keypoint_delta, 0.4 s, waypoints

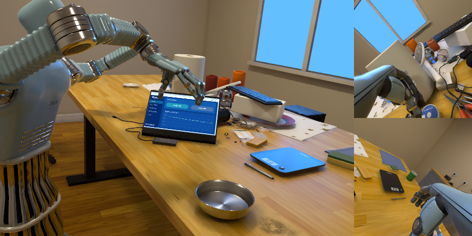R 26 221 997, 0 100 0, 96 0 -29, 108, tips 16 23 126, 25 155 127, 7 155 127, -11 156 122, -28 156 103. L -36 274 1654, 2 100 2, -70 3 -72, 34, tips 16 -64 127, 25 -114 128, 7 -114 128, -11 -107 122, -28 -109 106. Camera 437, 2 28 96, 100 -8 0

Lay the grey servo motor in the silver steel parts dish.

R459497360500501500500501500 L589507420581496516569477480t500492499i499507499m500505499r500500500l500500500
